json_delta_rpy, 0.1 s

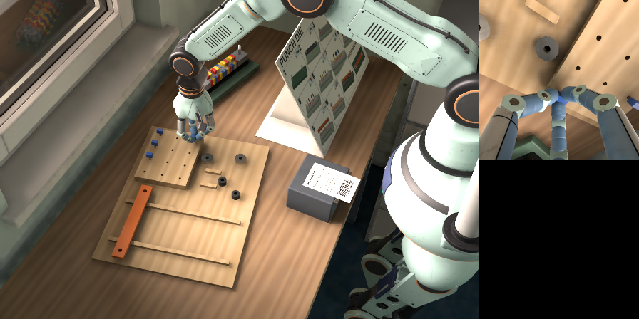R 586 49 51, -1 0 -100, 98 18 -1, 6, tips 0 -10 146, 11 6 146, -10 5 147. Base. Camera 85 963 1149, 25 -61 -75, -92 -40 1

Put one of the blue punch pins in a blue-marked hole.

{"arm": {"position": {"x": 0.0, "y": 0.0, "z": 7.0}, "grip": 0.00}}
